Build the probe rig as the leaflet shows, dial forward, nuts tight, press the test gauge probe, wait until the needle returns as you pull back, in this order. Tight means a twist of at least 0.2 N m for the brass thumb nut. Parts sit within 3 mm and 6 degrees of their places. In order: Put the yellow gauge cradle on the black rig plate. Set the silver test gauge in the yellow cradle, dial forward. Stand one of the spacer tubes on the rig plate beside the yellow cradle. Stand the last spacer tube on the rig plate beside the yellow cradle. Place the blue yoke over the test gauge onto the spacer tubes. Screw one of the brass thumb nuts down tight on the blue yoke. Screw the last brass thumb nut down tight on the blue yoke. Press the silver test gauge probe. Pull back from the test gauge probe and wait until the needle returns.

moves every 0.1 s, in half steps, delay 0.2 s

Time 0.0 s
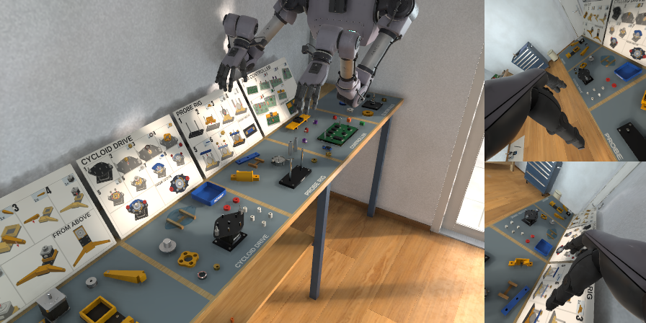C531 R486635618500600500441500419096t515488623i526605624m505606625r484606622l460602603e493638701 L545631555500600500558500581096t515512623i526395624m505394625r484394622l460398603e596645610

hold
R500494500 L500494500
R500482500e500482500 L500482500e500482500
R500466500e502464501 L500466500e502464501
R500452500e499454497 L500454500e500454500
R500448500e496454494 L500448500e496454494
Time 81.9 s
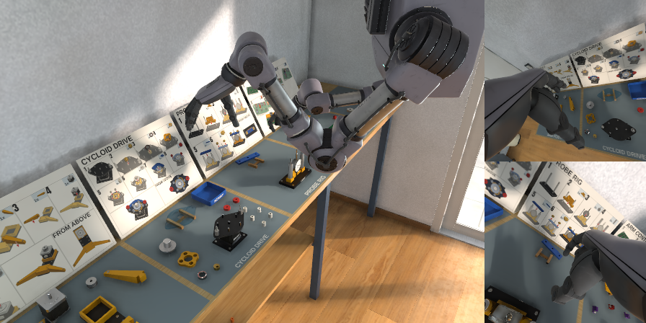C531 R524685610497600498422499563037t515510617i524579614m505544574r489540566l473538559e622633582 L473613486500600499600500490096t515512623i526395624m505394625r484394622l460398603e547627469

R403600552503528499500t500504498i500497500
R416598543503524499500t500503499i500498500
R434590535503520499500t500502499i500498499
R461568521503512499500t500505499i500496498m500500498r500500498l500500499
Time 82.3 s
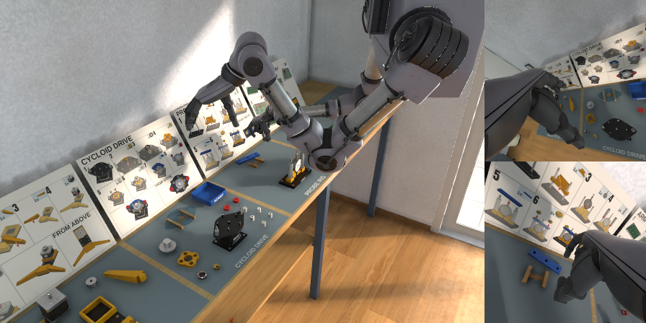C531 R503703622499600499438500579024t515519609i523573610m505544574r489540566l473538559e591638576 L473613486500600499600500490096t515512623i526395624m505394625r484394622l460398603e547627469

R482550509502506501500t500499500i500499500m500500499r500500499l500500501
R495530503t500500501i500501501m500500501r500500501
R500518500t500499500m500500501r500500501l500500501
R500508500
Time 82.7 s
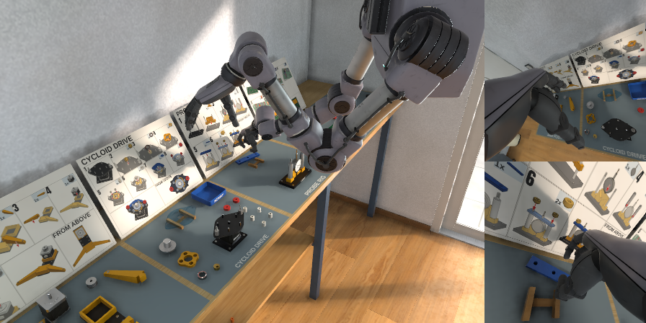C531 R495716626500600500445500583020t515521608i523570609m505544573r489540565l473538560e577636575 L473613486500600499600500490096t515512623i526395624m505394625r484394622l460398603e546627469

hold
hold
hold
hold
R501508498
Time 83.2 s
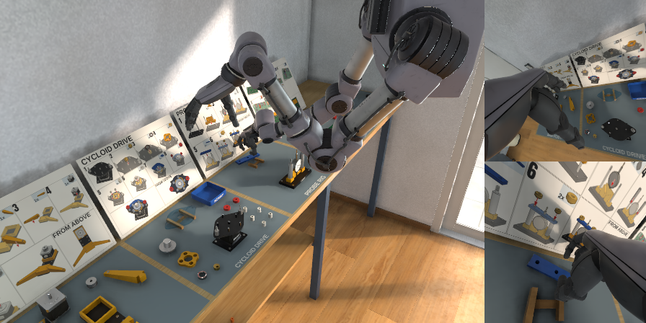C531 R495718626499600500445499583021t516521608i523571610m505544574r489540566l473538560e576636575 L473613486500600500600500490096t515512623i526395624m505394625r484394622l460398603e546627469

R503518497501500498500
R503530499
R498536499
R498530499
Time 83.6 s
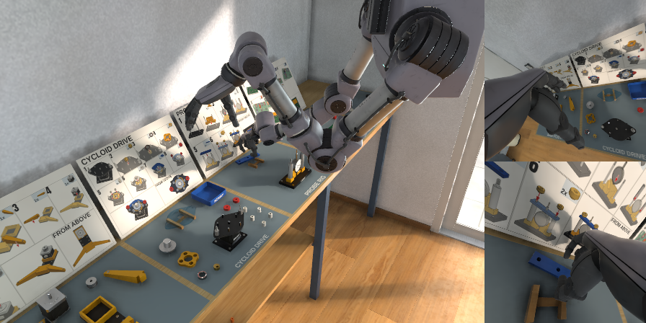C531 R495722626500600501445500583021t516521608i523571610m505544574r489540566l473538560e574635574 L473613486500600499600500490096t515512623i526395624m505394625r484394622l460398603e546627469

R500520500
R502510501
hold
hold
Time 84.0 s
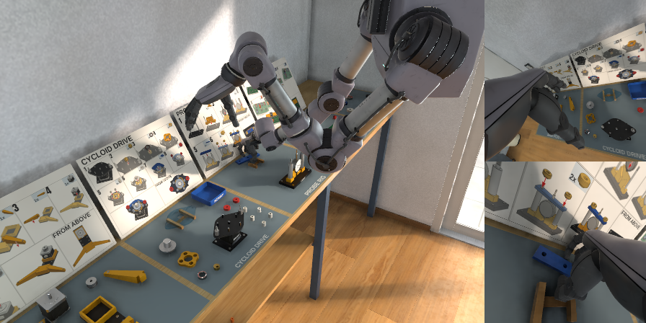C531 R495726626500600501445500583021t516521608i523571609m505544574r489540566l473538560e569634574 L473613486500600499600500490096t515512623i526395624m505394625r484394622l460398603e546627469

Rt500503500i500497500
Rt500505500i500495500
hold
R500502500i500496500
Ri500496500
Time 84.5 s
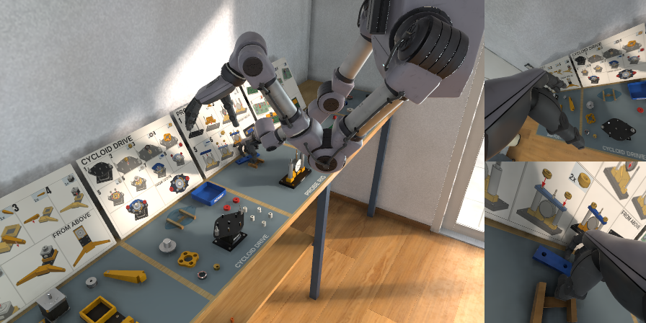C531 R495726626500600501445499583017t516524608i523568609m505544574r489540566l473538560e569634574 L473613486500600500600500490096t515512623i526395624m505394625r484394622l460398603e546627469

Rt500501500i500496500
R502504501t500498500i500500501
Rt500501499i500498499m500500499r500500499l500500498
R503502499t501504499i500497498m500500497r500500497
